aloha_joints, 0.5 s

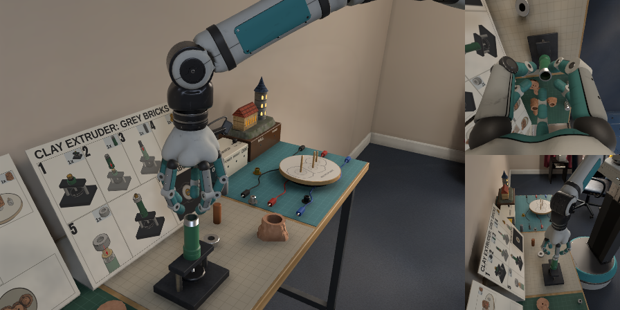R joints -34 67 51 0 62 -74, 657 402 192, 0 0 -100, -31 95 0, 44, tips 0 -30 147, 28 -9 147, 17 24 146, -18 24 146, -28 -9 147. Torso joints 855. Camera 356 998 584, 32 -85 -41, -93 -36 2
[-0.591, 1.174, 0.883, -0.001, 1.081, -1.296, 0.28, 0.000, -0.030, 0.147, 0.028, -0.009, 0.147, 0.017, 0.024, 0.146, -0.018, 0.024, 0.146, -0.028, -0.009, 0.147, 0.855]

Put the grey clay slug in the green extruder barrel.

[-0.482, 1.084, 1.067, 0.000, 0.987, -1.462, 0.28, 0.000, -0.031, 0.146, 0.028, -0.009, 0.147, 0.018, 0.024, 0.146, -0.018, 0.025, 0.146, -0.028, -0.009, 0.147, 0.855]
